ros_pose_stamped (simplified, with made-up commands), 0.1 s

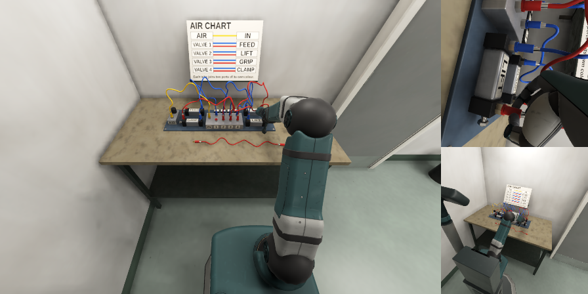R 756 -115 920, 48 -60 -64, 79 61 2, 0, tips 15 36 106, 18 58 108, 6 45 62. Base. Head 0 49. Camera 17 172 1474, 66 0 -75, -1 -100 0
pose: {position: {x: 0.7561, y: -0.1153, z: 0.9202}, orientation: {x: 0.404, y: 0.811, z: -0.179, w: 0.384}}
gripper: {position: 0.0003}
thumb: {thumb_x: 0.0150, thumb_y: 0.0361, thumb_z: 0.1056}
index: {index_x: 0.0182, index_y: 0.0580, index_z: 0.1084}
middle: {middle_x: 0.0062, middle_y: 0.0448, middle_z: 0.0620}
base: {forward: 0.0000, left: 0.0000, turn_left: 0.000}
head: {pan: -0.007, tilt: 0.849}

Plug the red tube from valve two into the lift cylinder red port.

pose: {position: {x: 0.7550, y: -0.1153, z: 0.9161}, orientation: {x: 0.402, y: 0.814, z: -0.183, w: 0.378}}
gripper: {position: 0.0000}
thumb: {thumb_x: 0.0204, thumb_y: 0.0571, thumb_z: 0.0923}
index: {index_x: 0.0234, index_y: 0.0363, index_z: 0.0928}
middle: {middle_x: 0.0061, middle_y: 0.0448, middle_z: 0.0621}
base: {forward: -0.0001, left: 0.0000, turn_left: 0.000}
head: {pan: -0.008, tilt: 0.849}
